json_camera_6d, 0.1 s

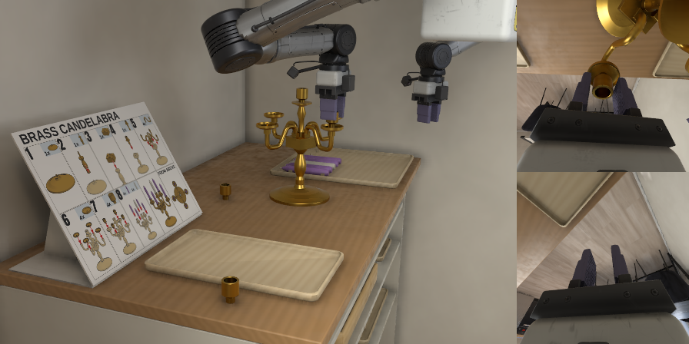R 481 -154 1618, -1 96 26, 79 -15 59, 28. L 178 -141 1371, -1 97 26, 50 -22 84, 37. Base. Camera 1321, 1 -97 -26
{"right": {"position": [0.481, -0.154, 1.618], "rotation": [-0.611, -0.214, 0.762, 0.792, -0.154, 0.591], "gripper": 0.028}, "left": {"position": [0.178, -0.141, 1.371], "rotation": [-0.867, -0.135, 0.479, 0.498, -0.220, 0.839], "gripper": 0.037}, "base": [0.000, 0.000, 0.000]}

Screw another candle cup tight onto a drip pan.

{"right": {"position": [0.481, -0.154, 1.618], "rotation": [-0.610, -0.215, 0.763, 0.793, -0.153, 0.590], "gripper": 0.028}, "left": {"position": [0.177, -0.141, 1.371], "rotation": [-0.957, -0.086, 0.279, 0.291, -0.253, 0.922], "gripper": 0.024}, "base": [0.000, 0.000, 0.000]}
